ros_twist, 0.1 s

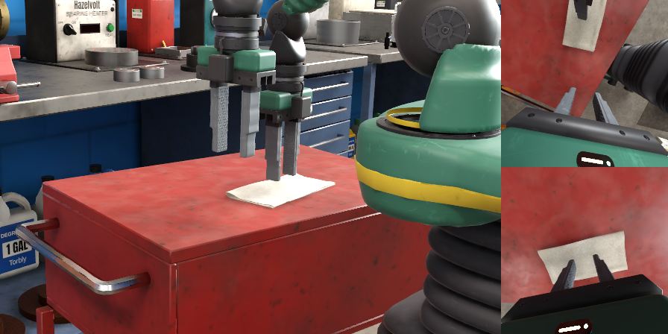R 491 -56 856, 0 0 -100, 11 -99 0, 41. L 422 142 941, 0 0 -100, -99 -11 0, 41. Base. Camera -322 922 1181, 65 -72 -24, -73 -68 3

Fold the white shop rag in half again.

right_twist: {linear: {x: -0.012, y: -0.005, z: -0.060}, angular: {x: 0.03, y: -0.01, z: 0.04}}
right_gripper: {position: 0.041}
left_twist: {linear: {x: 0.000, y: 0.000, z: 0.000}, angular: {x: 0.00, y: 0.00, z: 0.00}}
left_gripper: {position: 0.041}
cmd_vel: {linear: {x: 0.000, y: 0.000}, angular: {z: 0.00}}
